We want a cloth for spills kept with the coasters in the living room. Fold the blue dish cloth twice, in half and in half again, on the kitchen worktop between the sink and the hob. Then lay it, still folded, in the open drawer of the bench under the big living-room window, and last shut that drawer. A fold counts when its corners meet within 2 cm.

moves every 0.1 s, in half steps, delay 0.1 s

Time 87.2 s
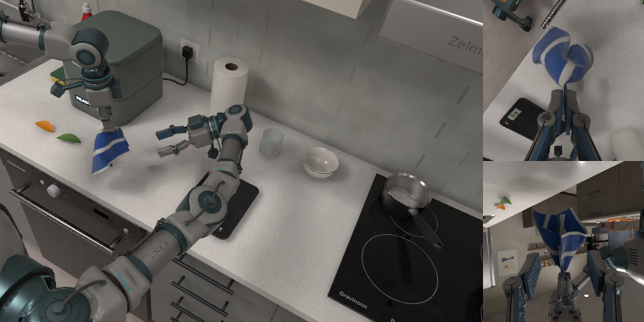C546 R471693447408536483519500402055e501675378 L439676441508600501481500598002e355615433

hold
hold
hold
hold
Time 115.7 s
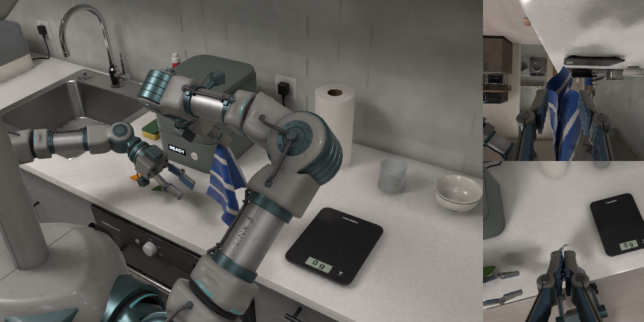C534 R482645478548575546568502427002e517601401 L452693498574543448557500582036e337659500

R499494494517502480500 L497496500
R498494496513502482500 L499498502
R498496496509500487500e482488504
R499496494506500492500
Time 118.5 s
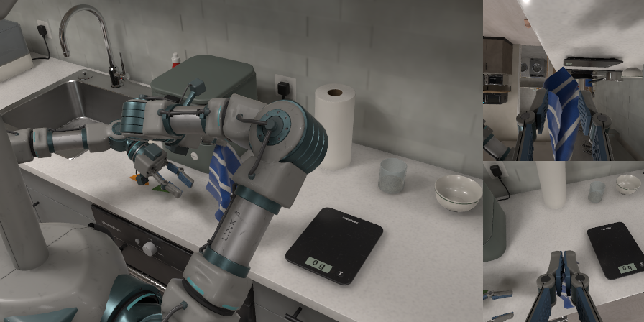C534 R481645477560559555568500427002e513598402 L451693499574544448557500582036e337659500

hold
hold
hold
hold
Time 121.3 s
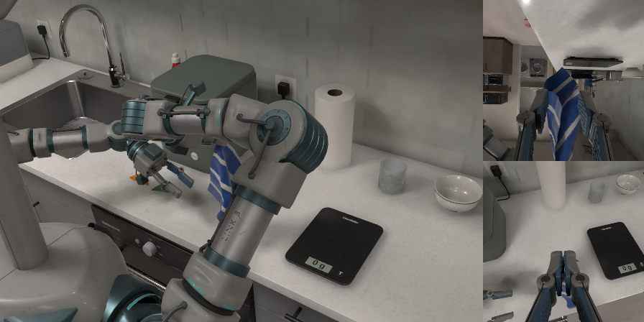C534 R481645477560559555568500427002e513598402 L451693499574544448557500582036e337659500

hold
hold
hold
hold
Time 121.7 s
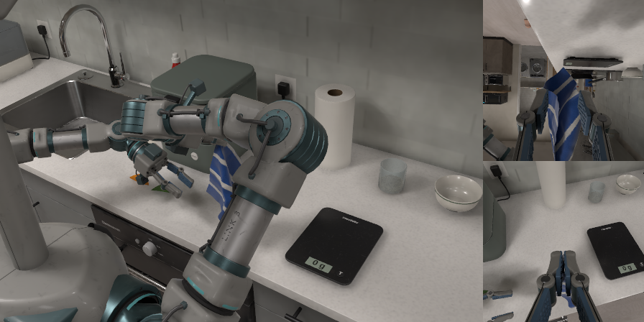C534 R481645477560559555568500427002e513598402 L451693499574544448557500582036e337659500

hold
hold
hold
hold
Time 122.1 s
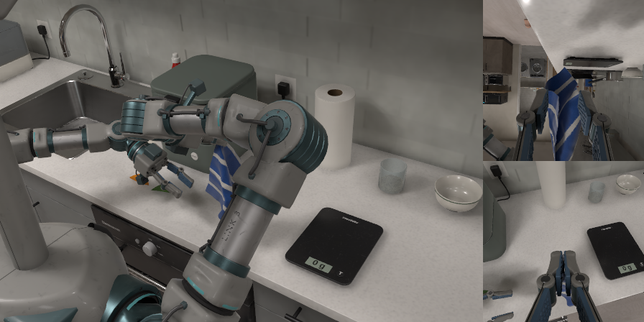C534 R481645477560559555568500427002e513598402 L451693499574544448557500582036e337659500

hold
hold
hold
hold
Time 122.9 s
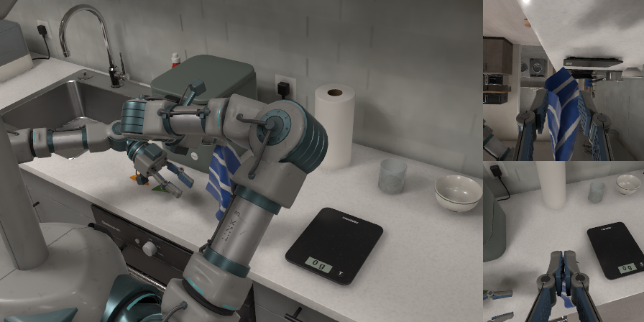C534 R481645477560559555568500427002e513598402 L451693499574544448557500582036e337659500

L517484487502500501500
L524478480503500502500e519484508
L529474477e525482510
L532472476502500504500
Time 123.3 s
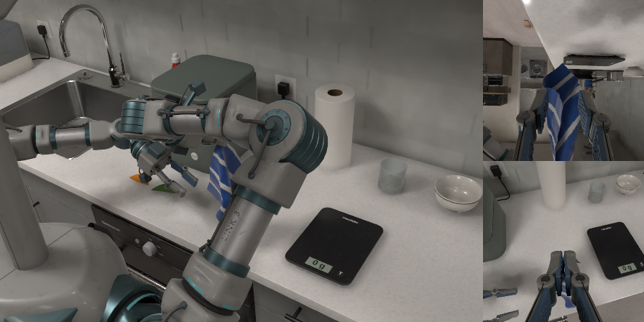C534 R481645477560559555568500427002e513598402 L456689496573545449557500582036e340656502

L530474475502500504500
L524478480
L518482486502500501500
L509490491
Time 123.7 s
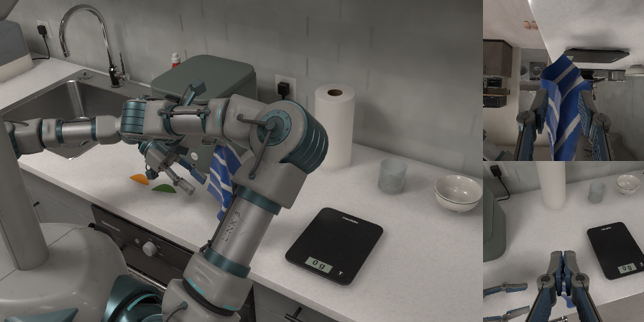C534 R481645477560559555568500427002e513598402 L462685493572547449557500582036e344654503

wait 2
L500496497
hold
L499496494
L489496487
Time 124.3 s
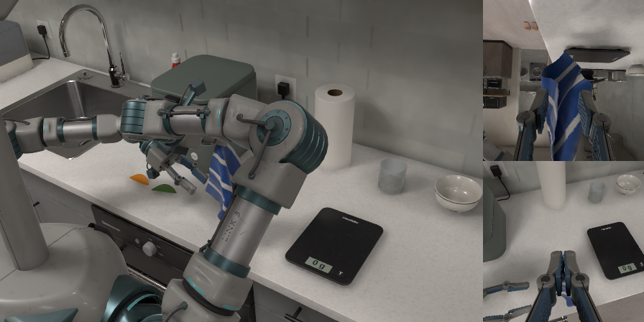C534 R481645477560559555568500427002e513598402 L462685493572547449557500582036e344654503

L481496482
L486496485
hold
hold
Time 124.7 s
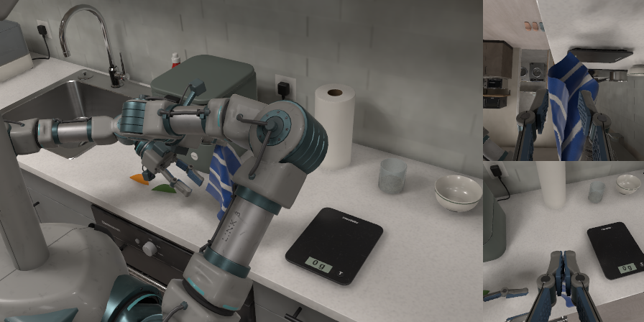C534 R481645477560559555568500427002e513598402 L459684490572547450557500582036e342654502

hold
hold
hold
hold
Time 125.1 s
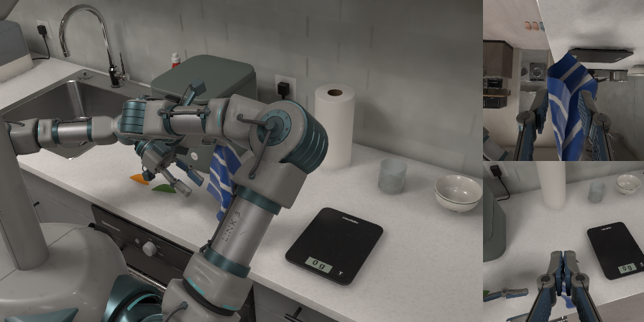C534 R481645477560559555568500427002e513598402 L459684490572547450557500582036e342654503

hold
hold
hold
hold
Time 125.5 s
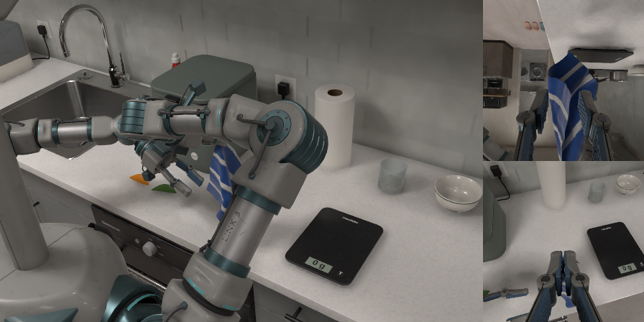C534 R481645477560559555568500427002e513598402 L459684490572547449557500582036e342654503

hold
hold
hold
hold
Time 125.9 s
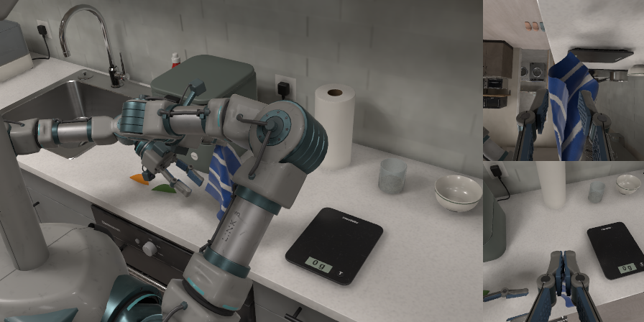C534 R481645477560559555568500427002e513598402 L459684490572547449557500582036e342654503

hold
hold
hold
hold
hold
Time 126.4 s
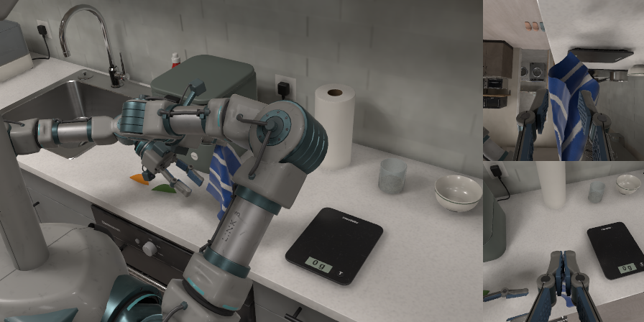C534 R481645477560559555568500427002e513598402 L459684490572547449557500582036e342654503

hold
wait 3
L507500493
L517502487
L526504484
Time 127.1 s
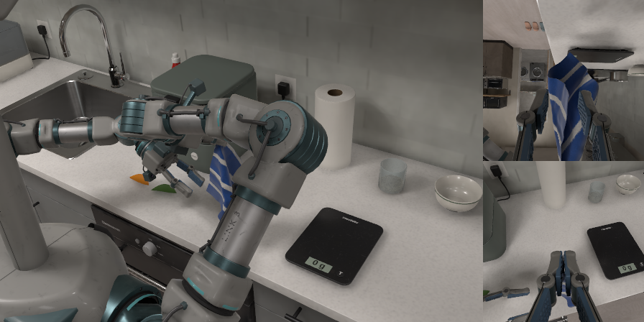C534 R481645477560559555568500427002e513598402 L461685489572547449557500582036e343654503

L530504482e530496509
L527504483e529494508
L519502487
L510500493
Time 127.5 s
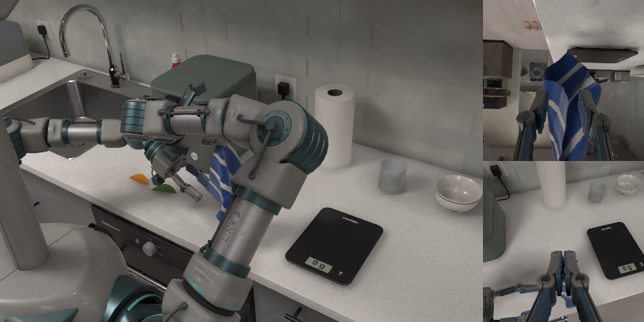C534 R481645477560559555568500427002e513598402 L467686487572547449557500582036e348653505

hold
hold
hold
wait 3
L501496496
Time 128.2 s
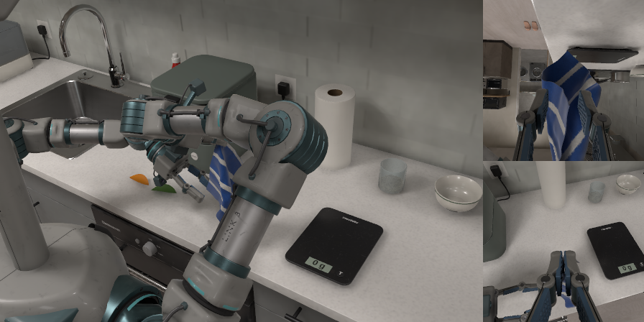C534 R481645477560559555568500427002e513598402 L467687487572547449557500582036e349653505

hold
L501498496500500500464
hold
hold
hold
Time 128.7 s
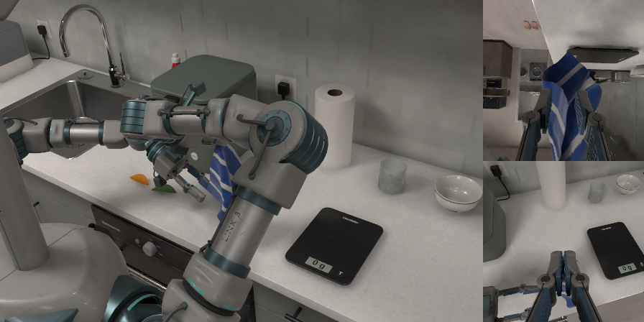C534 R481645477560559555568500427002e513598402 L467687486572547449557500582011e349653505

hold
hold
hold
hold
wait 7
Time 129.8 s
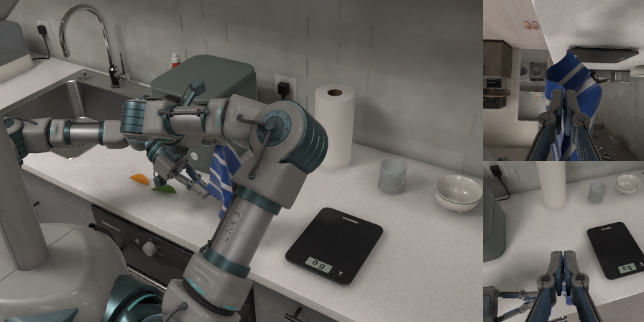C534 R481645477560559555568500427002e513598402 L467687486572547449557500582002e349653505

hold
hold
hold
hold
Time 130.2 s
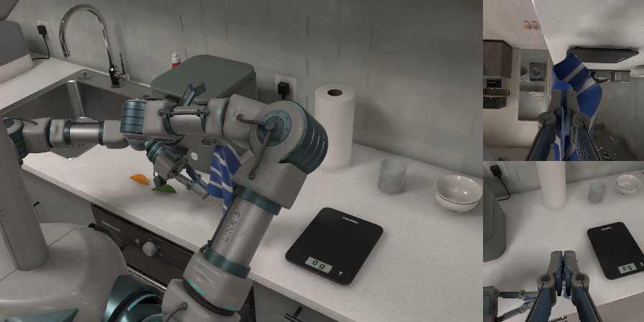C534 R481645477560559555568500427002e513598402 L467687486572547449557500582002e349653505

hold
hold
hold
hold
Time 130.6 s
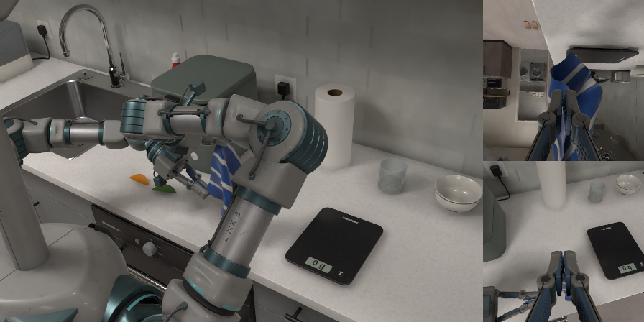C534 R481645477560559555568500427002e513598402 L467687486572547449557500582002e349653505

hold
hold
hold
hold
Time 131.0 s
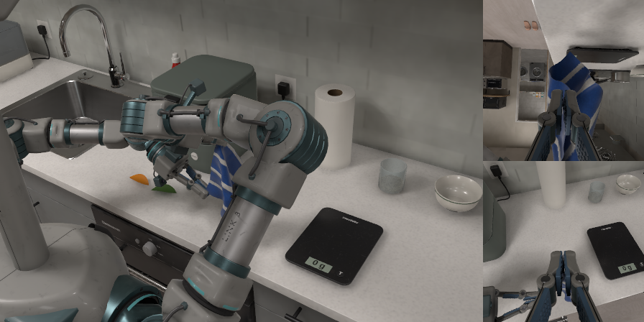C534 R481645477560559555568500427002e513598402 L467687486572547449557500582002e349653505

hold
hold
hold
hold
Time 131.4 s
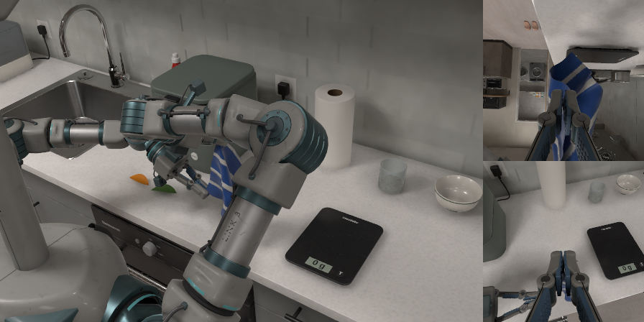C534 R481645477560559555568500427002e513598402 L467687486572547449557500582002e349653505

hold
hold
hold
hold
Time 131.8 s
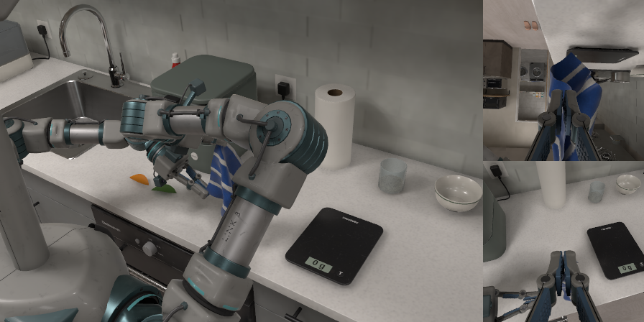C534 R481645477560559555568500427002e513598402 L467687486572547449557500582002e349653505

hold
hold
hold
hold
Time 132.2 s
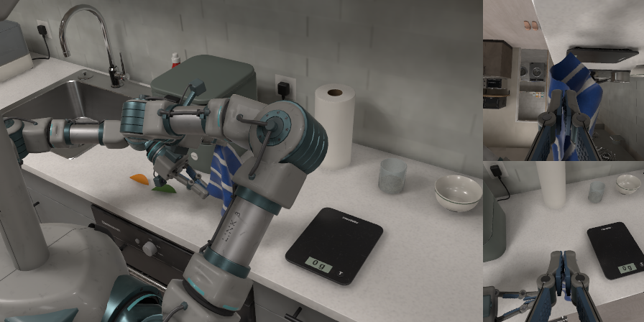C534 R481645477560559555568500427002e513598402 L467687486572547449557500582002e349653505

hold
hold
hold
hold
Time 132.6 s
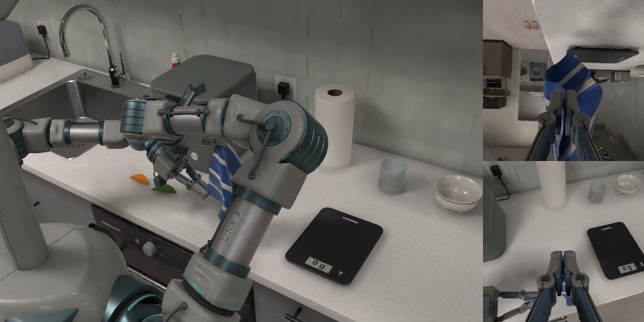C534 R481645477560559555568500427002e513598402 L467687486572547449557500582002e349653505

hold
hold
hold
hold
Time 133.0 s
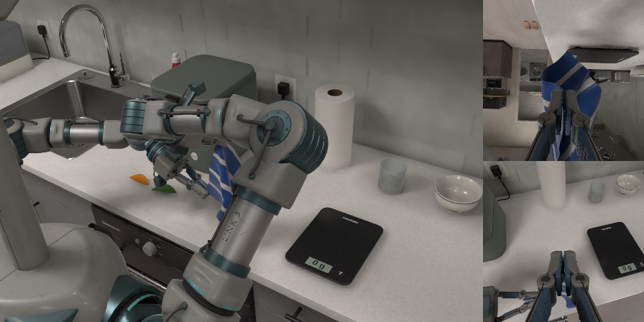C534 R481645477560559555568500427002e513598402 L467687486572547449557500582002e349653505

R504498498499504502500 L500494500503500502500
R508498499496510505500 L499490504505500506500
R513500499494516508500 L499488509507500510500
R516500499492520511500 L501484513509500511500
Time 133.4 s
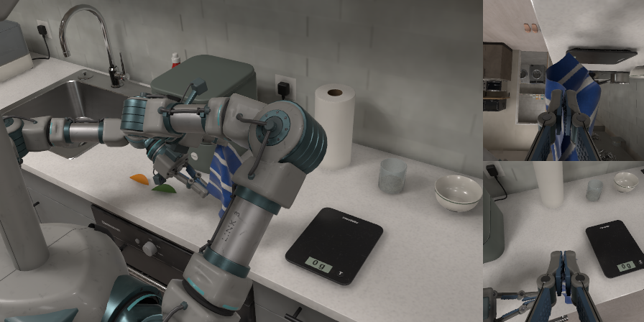C534 R482645478561561551564500423002e512599403 L467686488571551451557500582002e349650505

R519502501491524513500 L500480517511498515500
R520504502489526515500 L500478517513498519500
R522506504491528516500e488502513 L500476517513500519500
R523506502493530517500e481492509 L500476517513500519500
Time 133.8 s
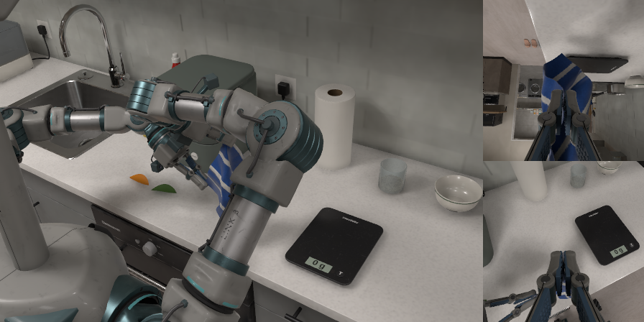C534 R486646479562571534549500413002e510600406 L466682492564563456557500582002e353643505

R520506502493530517500e486500512 L500478517515500521500
R520508502494528518500e496514519 L501478516515500521500
R522510504496530519500e500522520 L503478517514500518500
R522512504496530519500e502524521 L506480516513500519500
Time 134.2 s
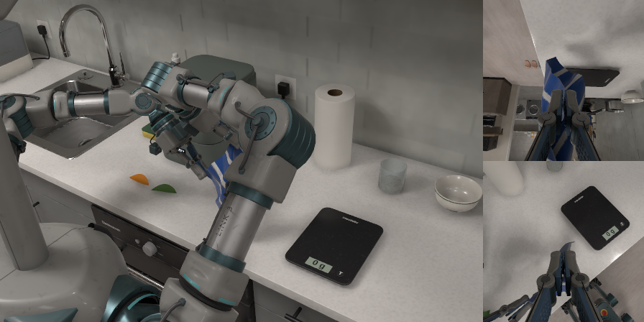C534 R491648480557580517528500404002e509601408 L466678496554575463557500582002e359635504

R519512504496528519500e500522520 L506482516513500519500
R519512504498528520500e497512515 L504480515514500518500
R519514504499530519500e495506511 L503482512516500519500
R519514504502530518500e501512513 L505482514515500521500
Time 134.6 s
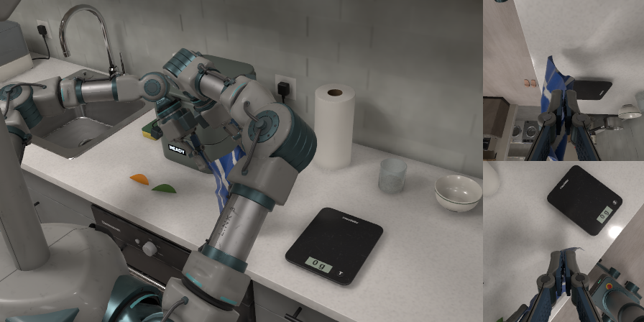C534 R495652482546589502506499400002e509604411 L467674501543585470557500582002e366627503

R519516504503528520500e509522514 L505482514513500519500
R519520504502528521500e512528514 L507484515513500519500
R518520506503530520500e512526511 L507486515513500519500
R518520506504530518500 L508486513516500519500
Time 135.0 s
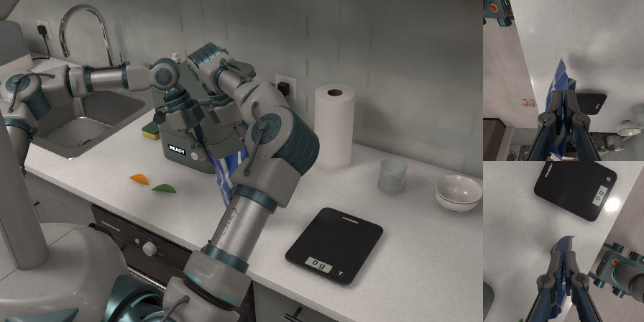C534 R499656484532594494484499401002e512608413 L468671505530593479557500582002e375621501

R518520503506530519500 L506486512516500519500
R518522503508528520500 L506486512513500519500e549476483
R518524506509528519500 L509486511513500519500
R516524504507530517500 L509488511514500518500
